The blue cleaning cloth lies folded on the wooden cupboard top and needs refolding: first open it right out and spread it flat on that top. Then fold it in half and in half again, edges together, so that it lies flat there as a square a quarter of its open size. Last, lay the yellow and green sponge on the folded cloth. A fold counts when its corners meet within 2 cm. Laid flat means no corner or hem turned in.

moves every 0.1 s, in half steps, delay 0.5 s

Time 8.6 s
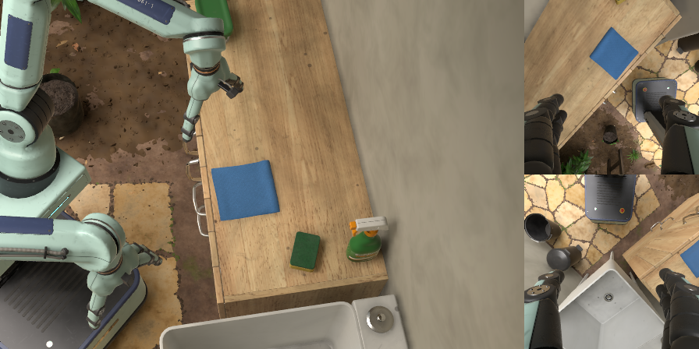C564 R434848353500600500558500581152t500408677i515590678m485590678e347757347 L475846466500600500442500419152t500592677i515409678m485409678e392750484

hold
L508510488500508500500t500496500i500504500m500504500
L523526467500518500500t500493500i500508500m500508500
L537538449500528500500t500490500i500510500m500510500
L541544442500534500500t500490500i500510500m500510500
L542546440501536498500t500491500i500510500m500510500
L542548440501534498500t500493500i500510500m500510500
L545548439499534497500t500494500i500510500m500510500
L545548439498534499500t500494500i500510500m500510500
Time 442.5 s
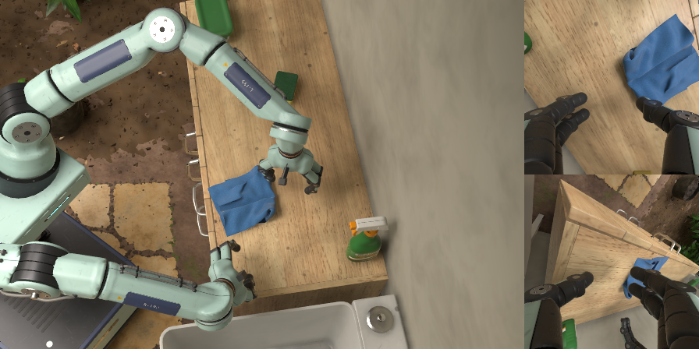C564 R493906387518578560445458572060t500458676i515540678m485540678e397824355 L525898443505600500404504527083t500554677i515448678m485448678e450807493

L478500497501536503500
L476500497500536500500
L476498497500536500500e491496514
L473496498501536503500
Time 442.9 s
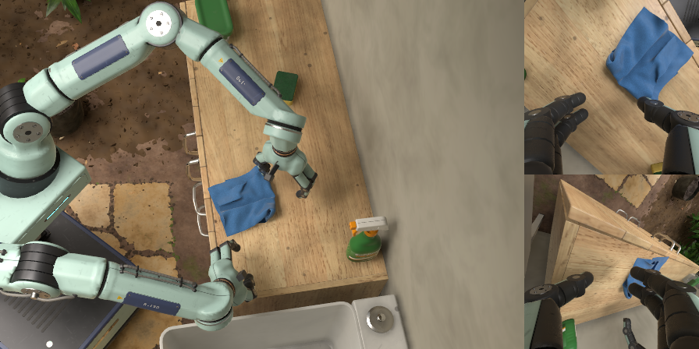C564 R493906387518578560445458572060t500458676i515540678m485540678e397824355 L520896443504600499414503551084t500554677i515447678m485448678e449804496

L474498496501536503500
L476498497501536503500
L474498496501536503500
L476498497501536503500
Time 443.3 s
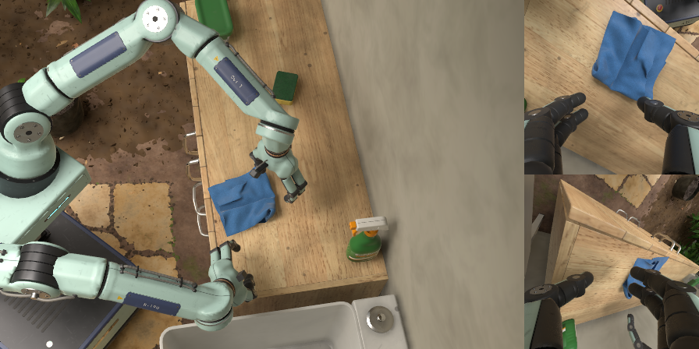C564 R493906387518578560445458572060t500458676i515540678m485540678e397824355 L515896442503600499431503572084t500554677i515447678m485448678e447803498

L476498497499536502500e493496510
L476498497500536500500e492498512
L477500499502532501500
L486500498501520503500
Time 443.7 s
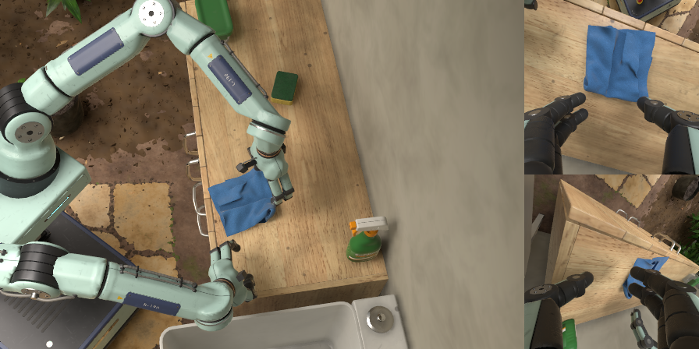C564 R493906387518578560445458572060t500458676i515540678m485540678e397824355 L510896442501600500453501588084t500554677i515447678m485448678e445801499

L494498498499508502500
hold
hold
hold
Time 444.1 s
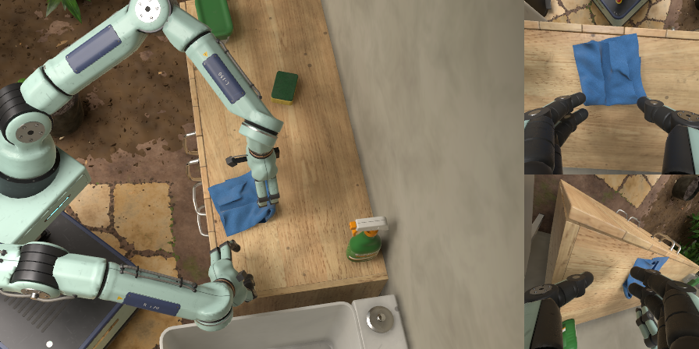C564 R493906387518578560445458572060t500458676i515540678m485540678e397824355 L505896441501600500478500598084t500554677i515447678m485448678e443799501

L492514500496502499500t500498500i500501500m500501500
L482530498490506499500t500495500i500504500m500504500
L477536499486508498500t500499500i500501500m500501500
L482536498486508498500
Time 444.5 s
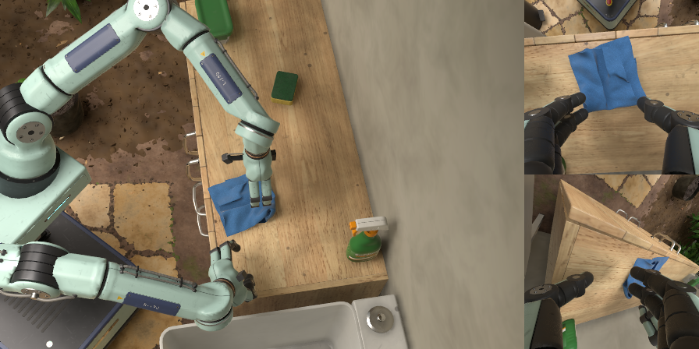C564 R493906387518578559445458572060t500458676i515540678m485540678e397824355 L503896441500600500484500599084t500554677i515447678m485448678e443799501

L494534500
L506532502496502499500m500499500
L516524503e511530506
L522514505e510524501
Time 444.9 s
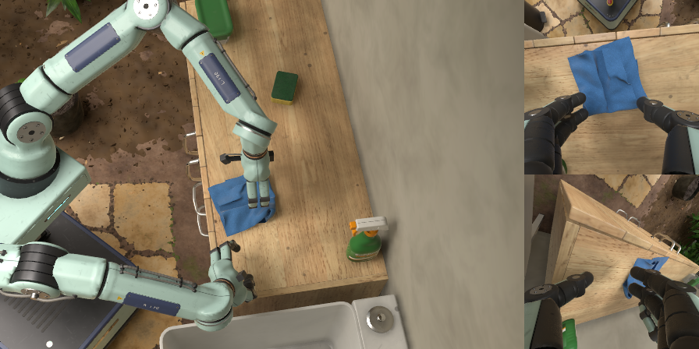C564 R493906387518578560445458572060t500458676i515540678m485540678e397824355 L501900441500600495487505599079t500552677i515449678m485450678e442802505

L524508503
L524508503502500501500
L524508503
L526510504502500501500
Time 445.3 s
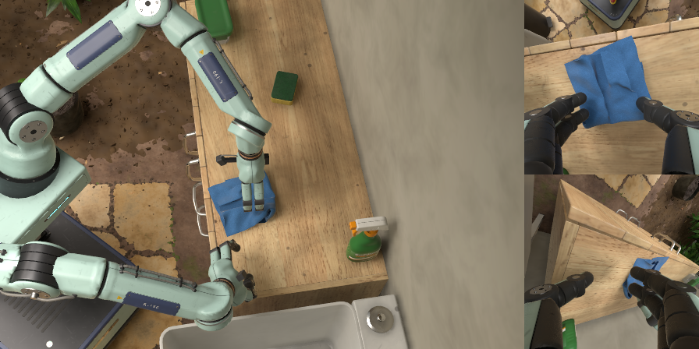C564 R493906387518578560445458572060t500458676i515540678m485540678e397824355 L500907441501600490490510599081t500553677i515449678m485449678e443807508

L524512503504500499500
L523512501506500500500
L520512502506500500500
L520514502506500500500
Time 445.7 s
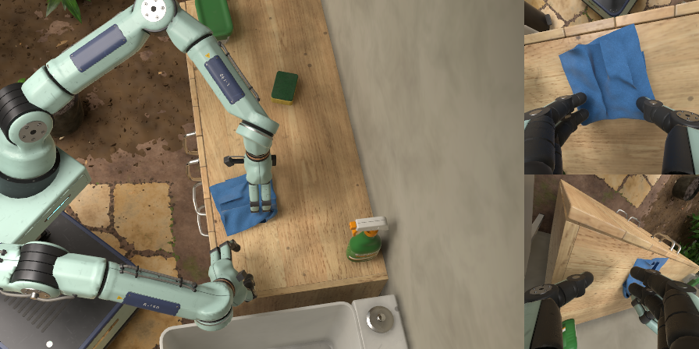C564 R493906387518578559445458572060t500458676i515540678m485540678e397824355 L505909441501600491490509599081t500553677i515449678m485449678e445810506

L516514503506500500500
L513512500506500500500
L508508500
L504504499504500499500
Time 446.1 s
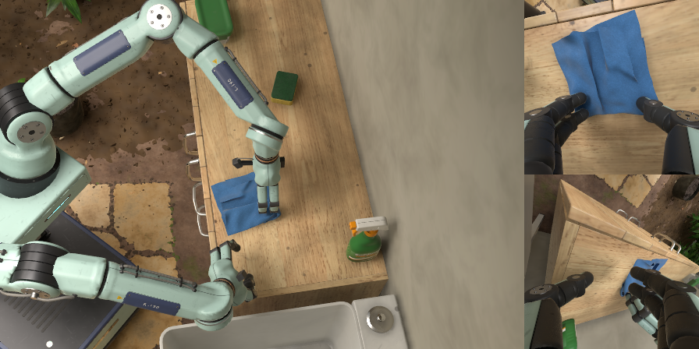C564 R493906387518578559445458572060t500458676i515540678m485540678e397824355 L511911442500600494490506599081t500553677i515449678m485449678e448812502

L502502501
hold
hold
L500500500
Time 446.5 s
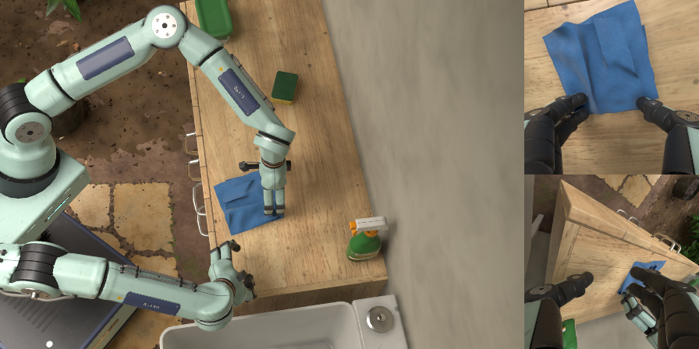C564 R493906387518578559445458572060t500458676i515540678m485540678e397824355 L514914443500600498490502599081t500553677i515449678m485449678e451814499

hold
hold
L502500501498506499500
L504500501496510501500i500499500m500499500
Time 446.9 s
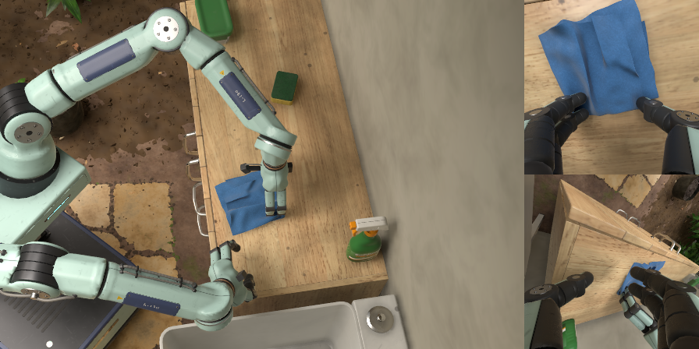C564 R493906387518578559445458572060t500458676i515540678m485540678e397824355 L514915443500600499490501599081t500553677i515449678m485449678e451814498

L506500502497512501500
L506500502498514499500t500501500
L506500502500516500500
L505500504500516500500i500499500m500499500
L506500502500514500500t500501500
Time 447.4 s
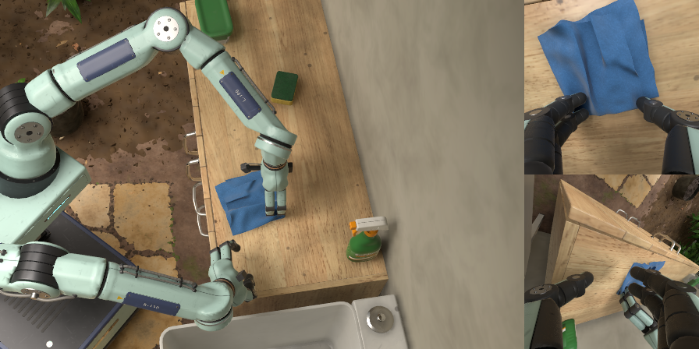C564 R493906387518578560445458572060t500458676i515540678m485540678e397824355 L515915443500600498494502600082t500553677i515449678m485449678e451814498

L506500502500510500500
L504498501500508500500
L502498501500506500500
hold
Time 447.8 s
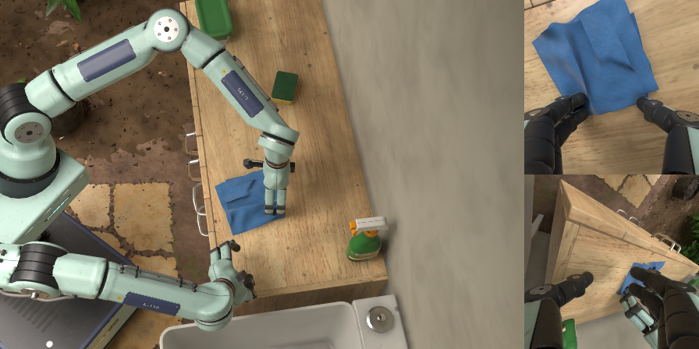C564 R493906387518578559445458572060t500458676i515540678m485540678e397824355 L516915443500600497505503600083t500554677i515448678m485448678e451815498

L500500500
hold
hold
hold
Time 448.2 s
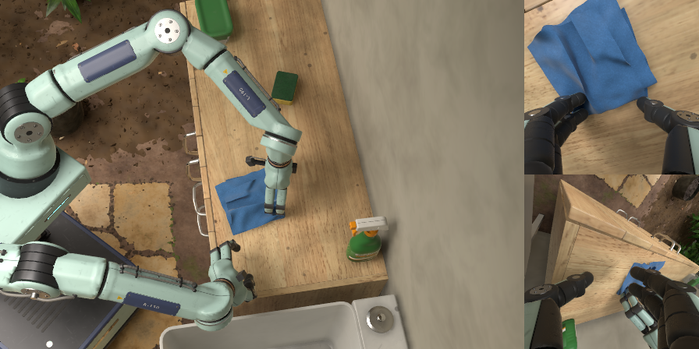C564 R493906387518578559445458572060t500458676i515540678m485540678e397824355 L517914444499600497511503599084t500554677i515447678m485448678e452815498

L494470505t500502500i500498500m500498500e493488508
L491444510501502498500t500505500i500495500m500494500
L486444517495508490500t500508500i500492500m500491500
L481462521491516482500t500510500i500490500m500490500
L479476527488520477500t500511500i500489500m500489500
L477482526484520476500t500511500i500488500m500489500
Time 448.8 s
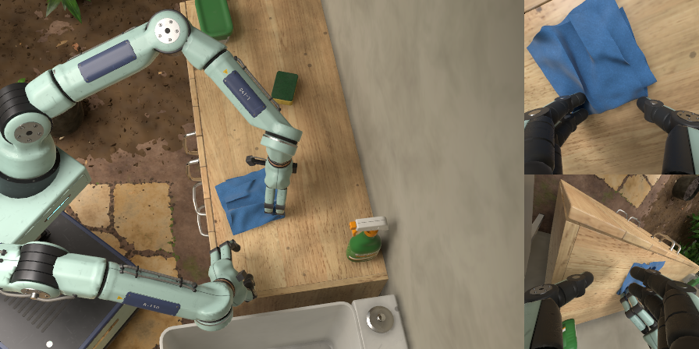C564 R493906387518578560445458572060t500458676i515540678m485540678e397824355 L517913444499600497511503599084t500554677i515447678m485447678e451814498

L475486528484522476500t500511500i500488500m500489500
L473488531484522476500t500508500e434496578
L473490533484522476500t500505500e430504576
L473492533484520476500t500502500e429508572
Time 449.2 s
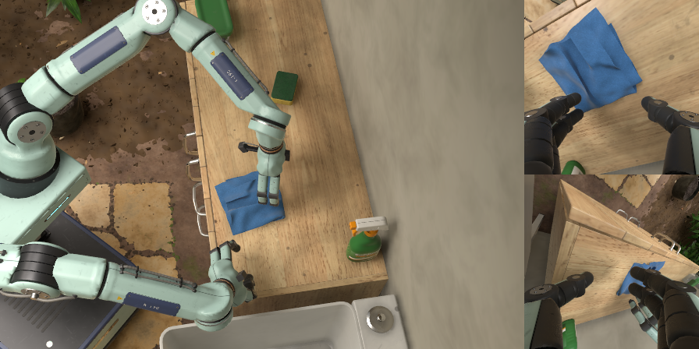C564 R493906387518578560445458572060t500458676i515540678m485540678e397824355 L513904448510599492521506598107t500566677i515436678m485436678e442806508

L471496531484520476500e428514568
L472500529484522476500e428524568
L474504530485522474500e429538566
L474506530485520474500e427550565
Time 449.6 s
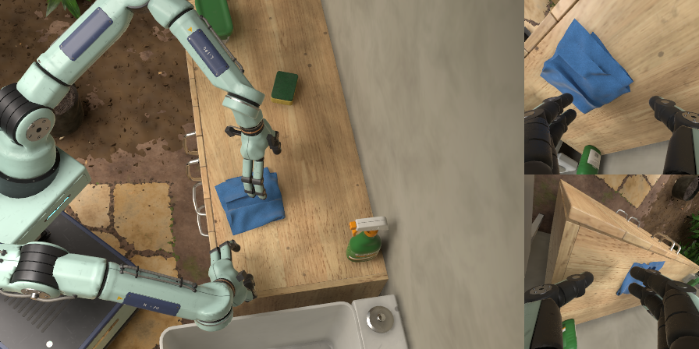C564 R493906387518578560445458572060t500458676i515540678m485540678e397824355 L508901454525594479538511592129t500576677i515425678m485426679e428804524

L472512529484520476500
L474516530484522476500
L475520528485522474500
L475522526485522474500
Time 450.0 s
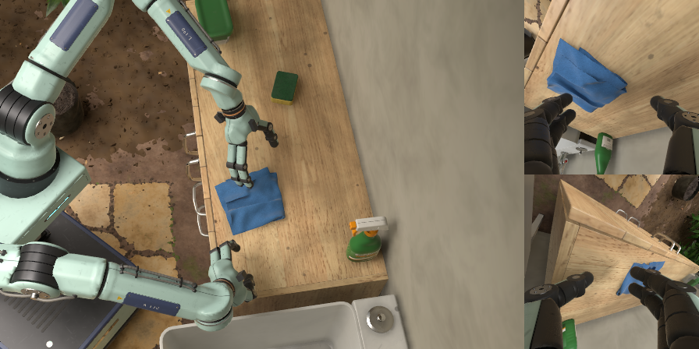C564 R493906387518578560445458572060t500458676i515540678m485540678e397824355 L503900460537586464554512583130t500577677i515425678m485425679e414808538

L473524525486520477500
L476524524486520477500
L476526524484520476500
L476524522484520476500
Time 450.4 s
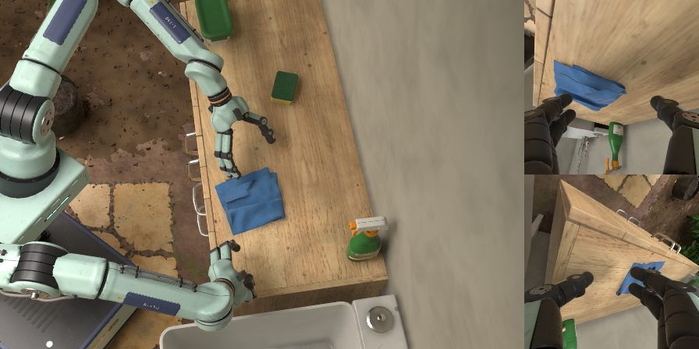C564 R493906387518578560445458572060t500458676i515540678m485540678e397824355 L498903466544574449568509573130t500577677i515425678m485425679e398823550

L484516516490514484500
hold
hold
hold
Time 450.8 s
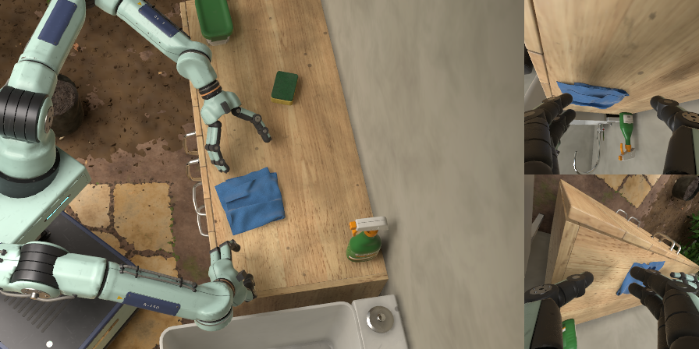C564 R493906387518578560445458572060t500458676i515540678m485540678e397824355 L492908471547560436579503561130t500577677i515425678m485425679e383847556

hold
R490498505499504496500t500497500i500504500m500503500
R479498508498506493500t500493500i500507500m500507500
R470496509496508492500t500490500i500510500m500510500
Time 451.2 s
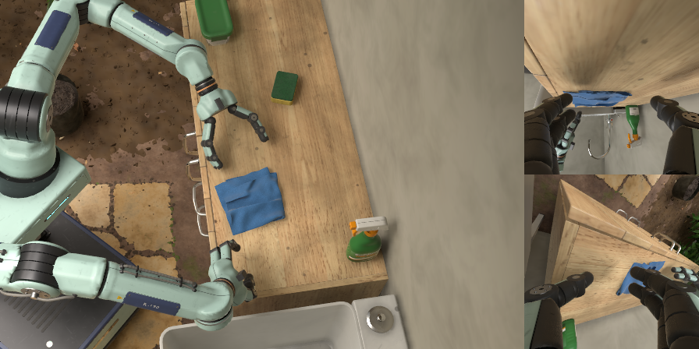C564 R493906387518578560445458572060t500458676i515540678m485540678e397824355 L490909472547554430583500556130t500577677i515425678m485425679e377858556

R467498511496508492500t500489500i500511500m500511500
R465498512495510490500t500489500i500511500m500511500
R460496515495512488500t500489500i500511500m500511500
R452496518496512486500t500489500i500511500m500511500
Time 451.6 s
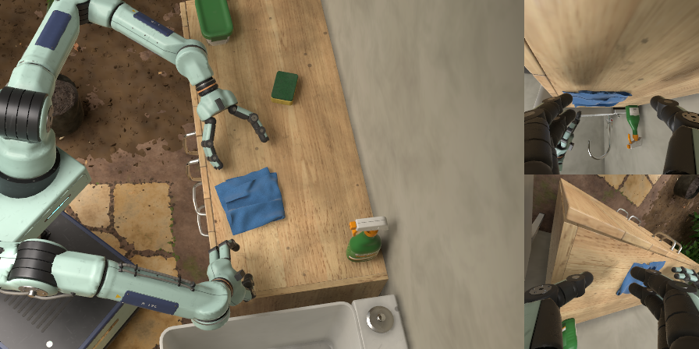C564 R491906387521578559446459574065t500455676i515543678m485543678e395816356 L490909472547554430583500556130t500577677i515425678m485425679e377858556

R450498520494514486500t500489500i500511500m500511500
R455500524494514486500m500508500
R460500527494514486500e472458476
R467502525493514487500e478474457
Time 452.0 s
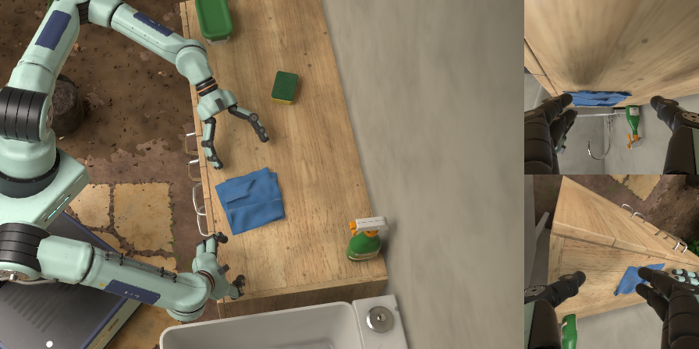C564 R484905390531578554449466579093t500441677i515557678m485557678e390800359 L490909472547554430583500556130t500577677i515425678m485425679e377858556

R477500520495510490500e485486462
R487500515498506493500e493496475
R490502512497504495500
R487504515
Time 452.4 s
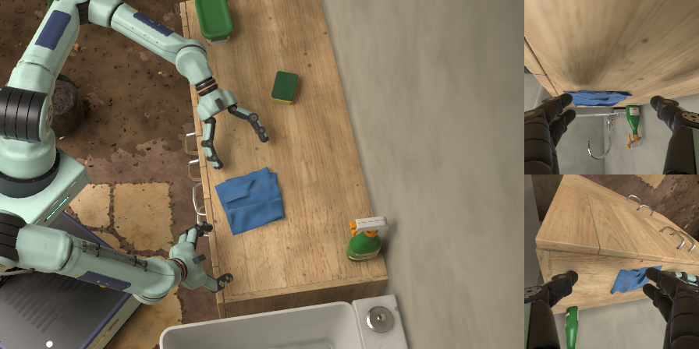C564 R475905395545575548454474585114t500431677i515567678m485567678e383788357 L490910473547554430583500556130t500577677i515425678m485425679e377858556

R486504517499504496500
R489502515500504494500e499492525
R491504516498506493500e498488539
R490506520496508492500e497484577
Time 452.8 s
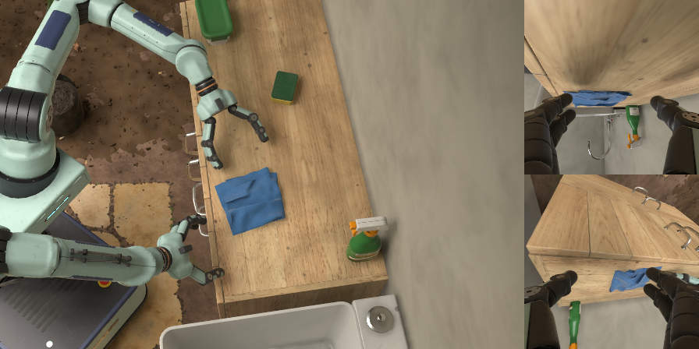C564 R472905398552574542458479588114t500431677i515567678m485568678e380786350 L490909473547554430583500556130t500577677i515425678m485425679e377858556

R488506530495510490500e493484609
R489504534495512488500e487490620
R489506541495514488500e484498629
R489508547494514486500
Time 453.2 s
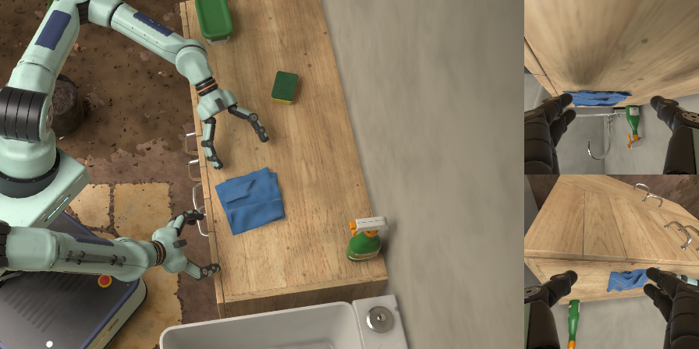C564 R469906401556572540460481590114t500431677i515567678m485568678e380785355 L490909472547554430583500556130t500577677i515425678m485425679e377858556

R490510551493514483500
R488512553493516483500
R488510553493518483500
R487510555493516483500
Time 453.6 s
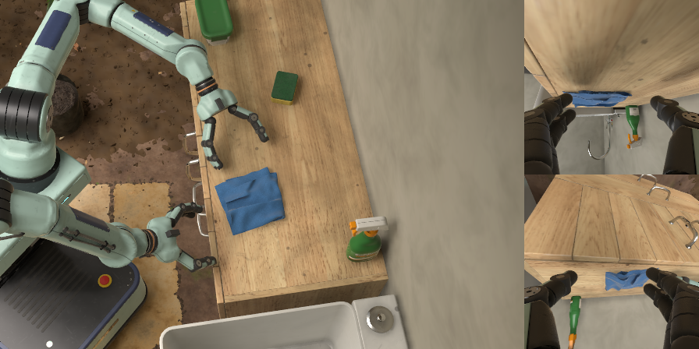C564 R467907408564569534466486593114t500431677i515567678m485568678e378783378 L490910472547554430583500556130t500577677i515425678m485425679e377858556

R488510553495516484500
R489510547494514486500
R492506531497510491500
R496504513499504496500
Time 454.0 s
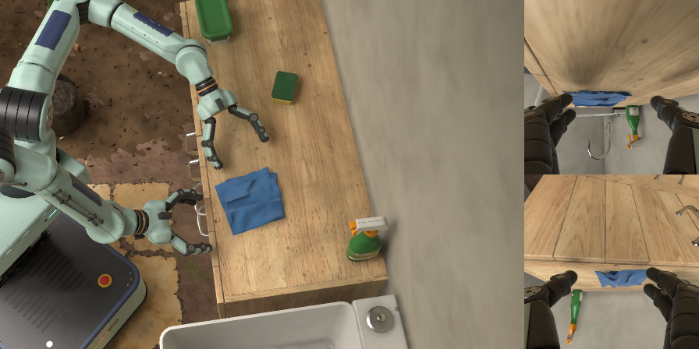C564 R465909419574563523475494597114t500431677i515567678m485568678e372787406 L490909472547554430583500556130t500577677i515425678m485425679e377858556

R500502500
hold
hold
L502490492503490509500t500496500i500503500m500502500
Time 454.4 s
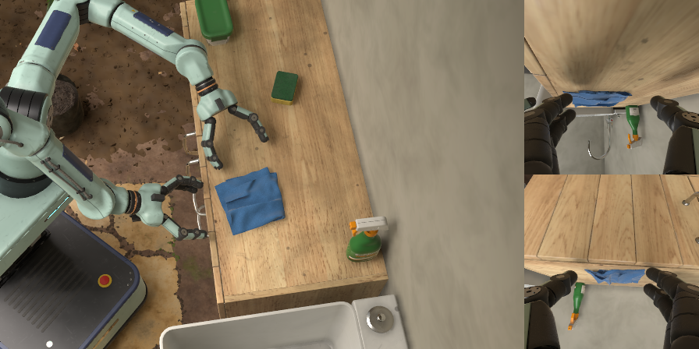C564 R463911428582556514483500599114t500431677i515567678m485568678e363794426 L490909473547554430583500556130t500577677i515425678m485425679e377858556

L507478483509480519500t500494500i500504500m500504500
L507472477509476526500i500504500
L507472477509476526500i500505500m500504500e555372486
L509476480509476526500t500498500i500505500m500504500
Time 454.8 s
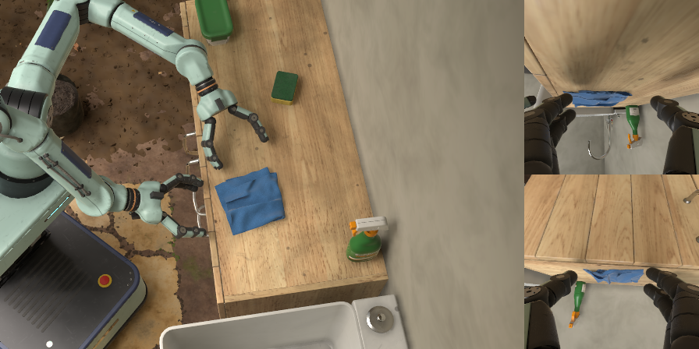C564 R463911428582556514484500599114t500431677i515567678m485568678e363795427 L490909473547554430583500556130t500577677i515425678m485425679e377858556

L511478478509476526500m500504500
L513482479511476526500t500498500
L514484477511476526500t500499500i500502500m500501500
L515486478509476526500t500492501i500508501m500507501
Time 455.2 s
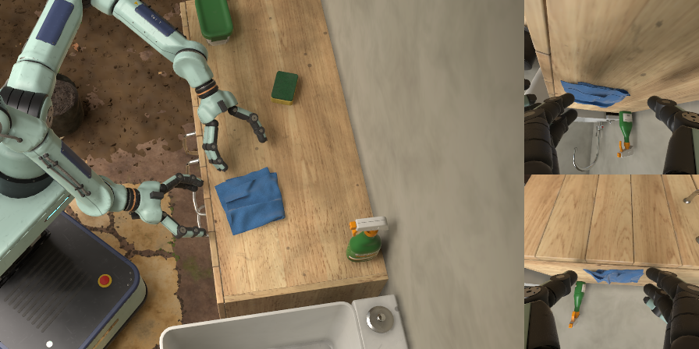C564 R463911428582556514484500599114t500431677i515567678m485568678e363795427 L492905469548565441572509569120t500572677i515429678m485429678e387835555

L516490476509476526500t500499500i500501500m500501500
L518492476509476526500t500496500i500503500m500503500
L519496474511476526500t500502499i500496499m500497499
L520498475511476526500
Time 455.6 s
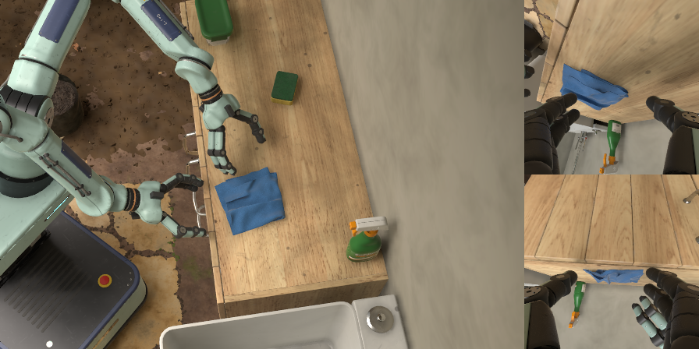C564 R463911428582556514484500599114t500431677i515567678m485568678e363795427 L495901465543578454557516581114t500570677i515433678m485433678e400812546

L521498473509476526500i500497500
L521500473509476526500t500501500e560496450
L521500473511476526500
L521502473511478526500
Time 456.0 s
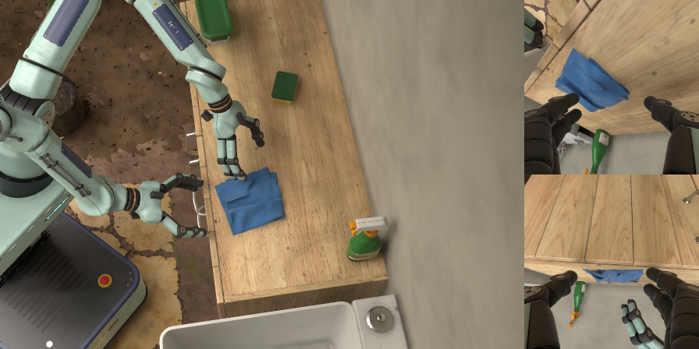C564 R463911428582556514484500599114t500431677i515567678m485568678e363795427 L498900460535587466538520590107t500566677i515436678m485436679e412801535

L523500474509478526500
L522502476509476526500
L522502476511476524500
L520502475511476524500
